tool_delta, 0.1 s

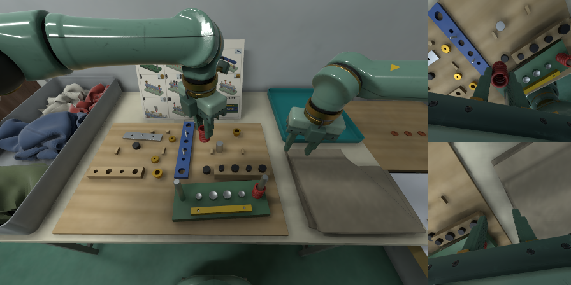R 235 372 289, 0 100 0, 97 0 -26, 44. L -26 314 307, 1 100 2, 66 1 -75, 27. Base. Head 0 50. Camera 498, 0 77 64, 100 0 0

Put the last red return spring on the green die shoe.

R500500500500500500500 L438524487499498500473 E500500
